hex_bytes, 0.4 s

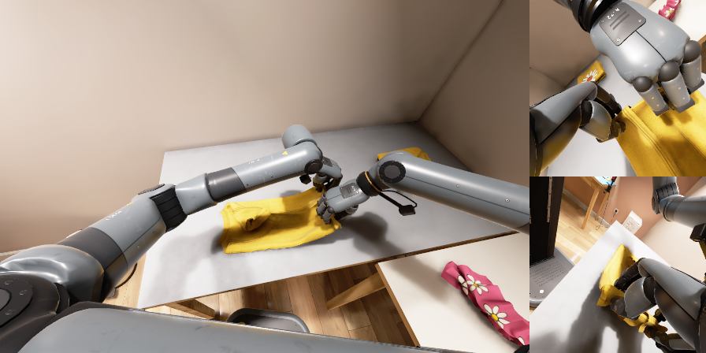R 199 531 271, 0 100 0, -99 0 -10, 7, tips 18 37 121, 25 60 123, 6 61 124, -13 57 121. L 190 532 377, 0 100 -1, -99 0 -11, 6, tips 17 -38 122, 25 -59 124, 6 -61 124, -13 -56 121. Base. Camera 1406, 0 78 63, 100 0 0

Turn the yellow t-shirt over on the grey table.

7FA92F6778257F87FFFFF80080080080080080080080080080080080080B92A6728237FA7FEFFF80080080080080080080080F7FE800800800800800800
